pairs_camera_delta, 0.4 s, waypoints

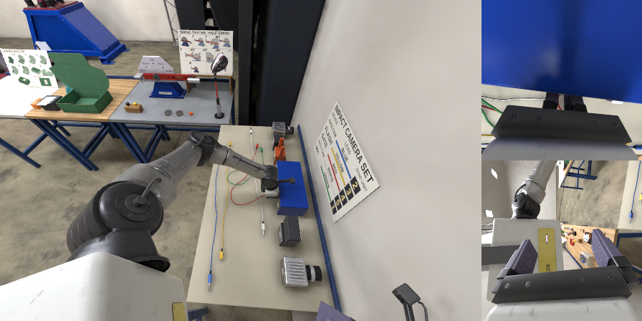R 140 267 285, -84 -28 46, 31 46 84, 94. L 161 174 894, 21 61 76, -6 79 -61, 13. Base. Head 69 52. Camera 1664, 0 -62 -78

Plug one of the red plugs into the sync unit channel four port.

R: position x=-1 y=+0 z=+0 | L: position x=+0 y=-1 z=-1 rotation rx=-0.1 ry=+0.0 rz=+0.1 grip=+21 | base forward=+0 left=+0 turn_left=+0.0 | head pan=-0.1 tilt=+0.0
